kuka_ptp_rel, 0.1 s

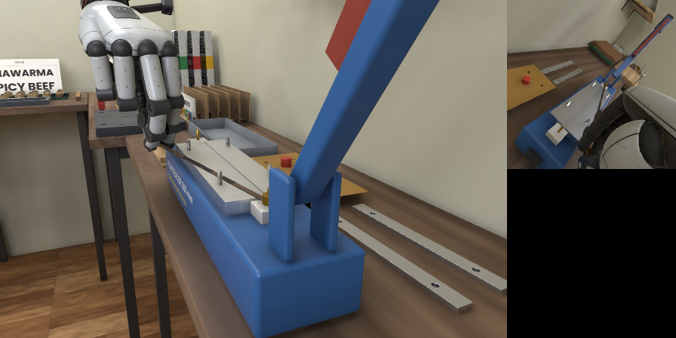R joints -27 -5 107 -80 113 71, 487 31 85, 2 -13 -99, 21 -97 14, 2, tips 21 55 176, 33 78 178, 9 78 177, -14 58 82, -30 58 73. Torso joints 203. Base. Camera 411 -507 205, 37 88 -31, 92 -39 0

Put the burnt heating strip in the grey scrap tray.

PTP_REL {A1 0.00, A2 0.05, A3 -0.13, A4 -0.05, A5 0.09, A6 -0.11}
GRIP(0.0)
SET_little({little_x -1.2, little_y 0.8, little_z -0.4})
